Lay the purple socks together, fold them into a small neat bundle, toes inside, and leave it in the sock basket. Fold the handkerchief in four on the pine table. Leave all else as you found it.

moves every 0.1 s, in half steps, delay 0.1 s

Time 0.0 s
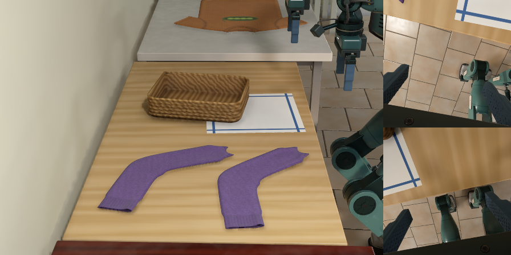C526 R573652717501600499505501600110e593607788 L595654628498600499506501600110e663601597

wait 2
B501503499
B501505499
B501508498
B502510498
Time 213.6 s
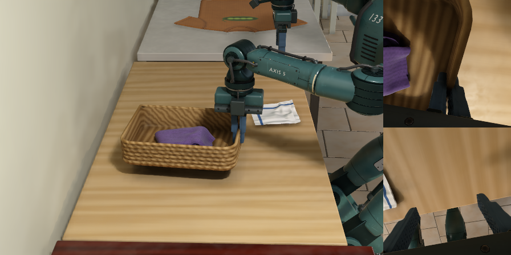C526 R563660709502600499505501600086e587621778 L523674584499600502598501482005e587626544

L502498534
L502498536
L502498536
L501498538
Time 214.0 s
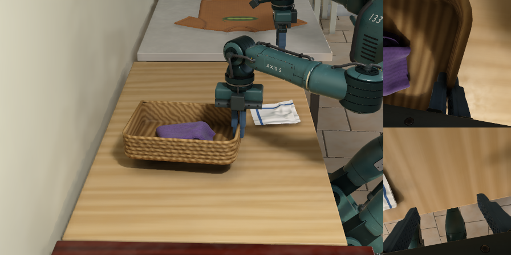C526 R563660709502600499505501600086e587621778 L523674591499600502598501482005e584626546

L503498540
L503498540
L503498540
L501498540e481492520
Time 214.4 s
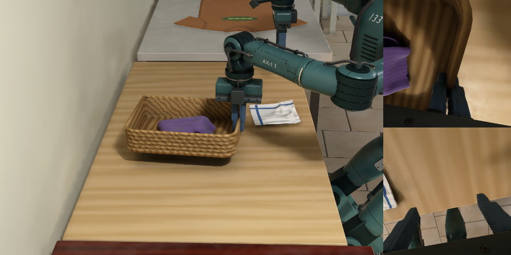C526 R563660709502600499505501600086e587621778 L524674600499600502598501482005e580626549

L501498540e485490517
L501498538
L501498538
L503498538
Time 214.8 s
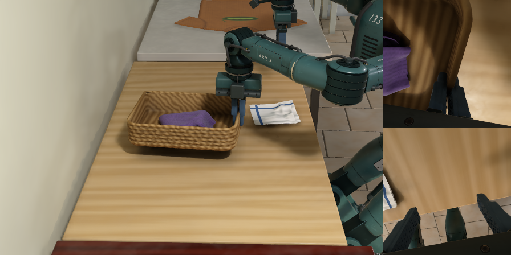C526 R563660709502600499505501600086e587621778 L524674609499600502598501482005e576625554

L503498540
L503498540
L503498540
L501498538
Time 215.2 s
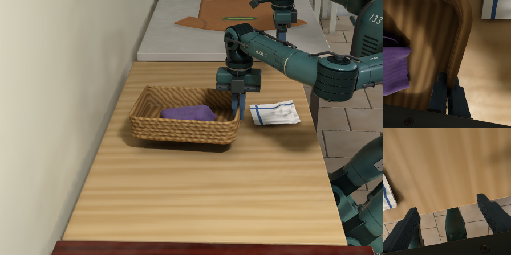C526 R563660709502600499505501600086e587621778 L525674617499600502598501482005e572625558

L501500538
L503500540
L503498540500502502500
L501498540
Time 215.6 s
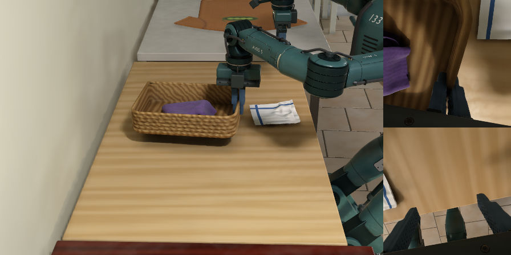C526 R563660709502600499505501600086e587621778 L525674626499600502598501482005e568625564

L503498542e484492527
L503498542501502504500e485490529
L503498542
L503500542500502502500
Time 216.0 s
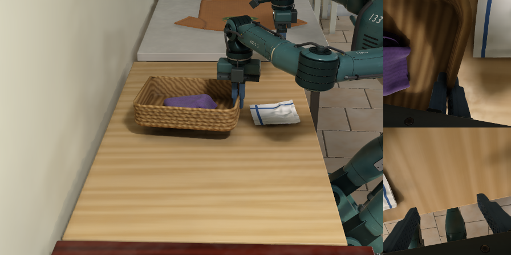C526 R563660709502600499505501600086e587621778 L526674635499600502598502481005e565624570

L504498544
L506500546500502502500
L506500544500502502500
L505500542
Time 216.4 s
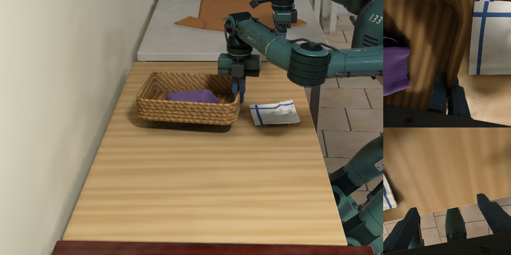C526 R563660709502600499505501600086e587621778 L527675645499600502598501480005e561624577

L505500542502502502500
L505500542
L503500540501502504500e491492532
L503500538501502504500
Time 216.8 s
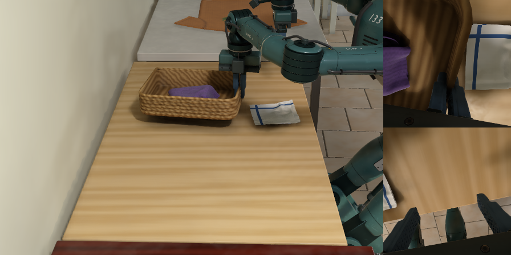C526 R563660709502600499505501600086e587621778 L528675654500600502598501478005e559625585

L504500536500502502500
L504502534500502502500
L503500530500502502500
L502500526
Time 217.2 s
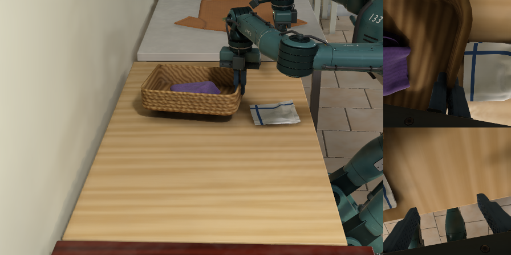C526 R563660709502600499505501600086e587621778 L529676662499600502597501477005e557624592

L502506522
L501512518
L502516514
L502518512
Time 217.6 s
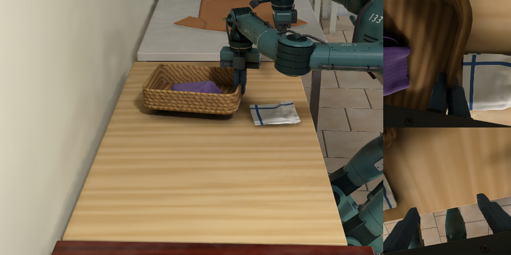C526 R563660709502600499505501600086e587621778 L529678666499600502597501477005e556625596

L501516508
L499514506
L499510504
L499506504
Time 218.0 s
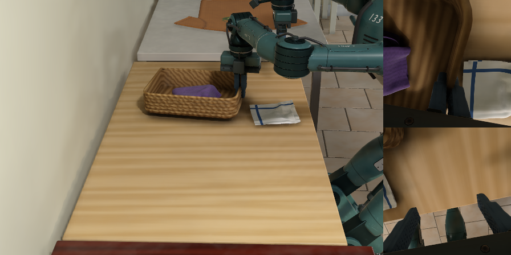C526 R563660709502600499505501600086e587621778 L530682668500600502597501477005e556627598

L501502504
L500502502
hold
hold
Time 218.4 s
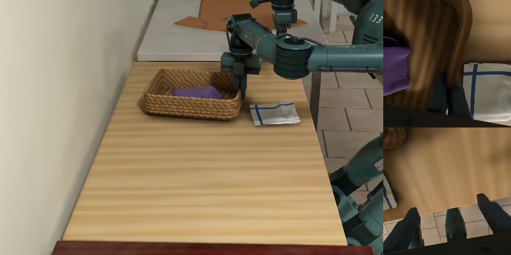C526 R563660709502600499505501600086e587621778 L530683668499600502597501477005e556628598

hold
L500500500
L500502500
L498504500
L498506500
L500506500
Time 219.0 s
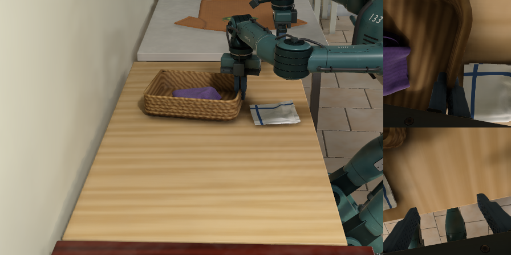C526 R563660709502600499505501600086e587621778 L530683668499600502597501477005e556628598

L500504500
L500504500
L498506500
L500506500
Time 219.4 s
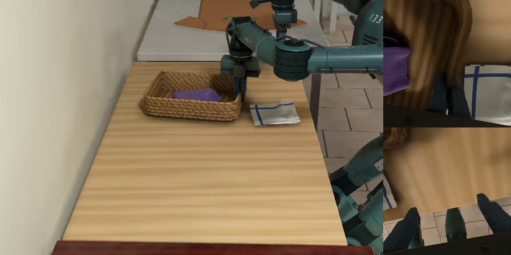C526 R563660709502600499505501600086e587621778 L530685669499600502597501477005e556629598

L500498500
hold
hold
hold
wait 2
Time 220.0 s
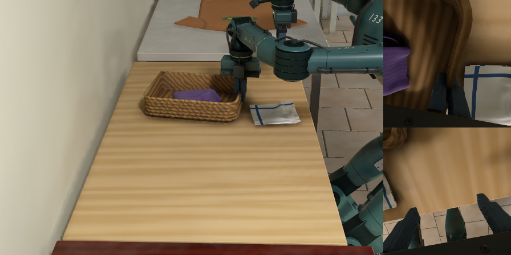C526 R563660709502600499505501600086e587621778 L530685668499600502597501477005e556629598

L498500500500500500514
L498502500500502500505
hold
hold
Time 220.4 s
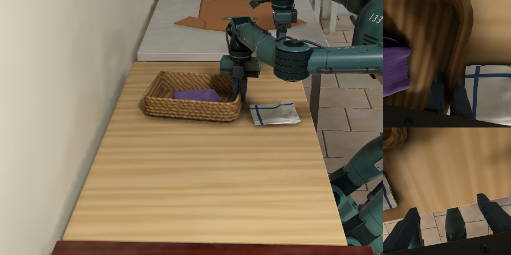C526 R563660709502600499505501600086e587621778 L529685669499600502597501476010e556629598

L500500500500498500513
L500500500
L500500500500500500500
hold
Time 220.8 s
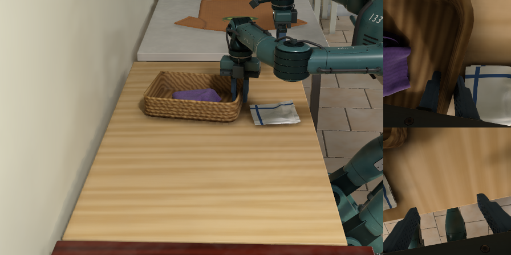C526 R563660709502600499505501600086e587621778 L529685669499600502597501477023e556629598

L500500500500500500512
hold
L500498500
L500496500
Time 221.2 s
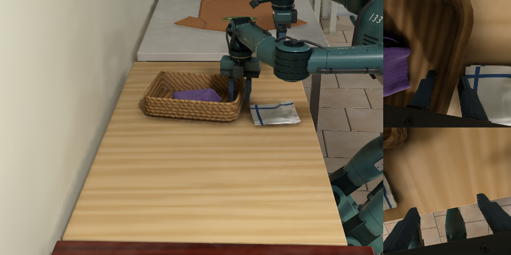C526 R563660709502600499505501600086e587621778 L529685669499600502597501476035e556629598

L500492500
L500490500
L500484500
L500478500
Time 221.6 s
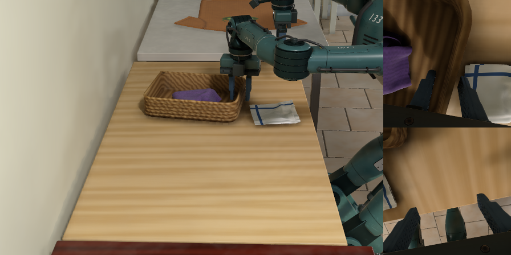C526 R563660709502600499505501600086e587621778 L529683669499600502597501476035e556629598

L500474500
L500472500
L500468500500500500504
L500466500
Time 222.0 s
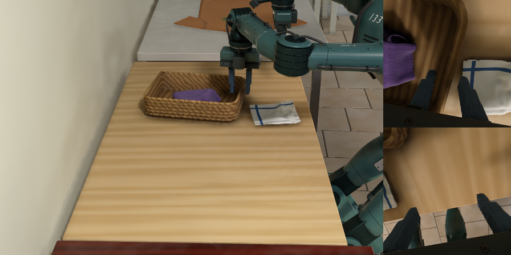C526 R563660709502600499505501600086e587621778 L529677668499600502597501477035e556626598

L500466500500500500497
L500468500
L500468500500500500508
L500466498
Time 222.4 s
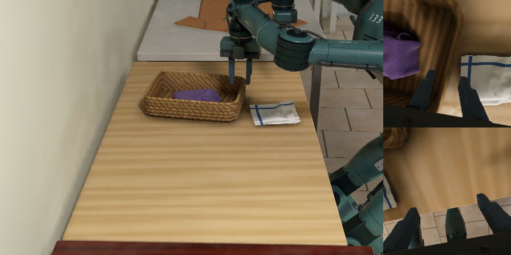C526 R563660709502600499505501600086e587621778 L529670669499600502597501477035e556623599

L499464494500498500519
L498464488e503476495
L497466482500498500515e504478489
L497466480e505480485
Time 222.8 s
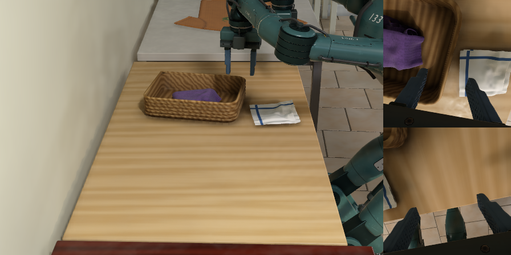C526 R563660709502600499505501600086e587621778 L529662667499600502597501477062e557619598

L496466476500498500515
L497462470
L496464468500498498515
L496464466
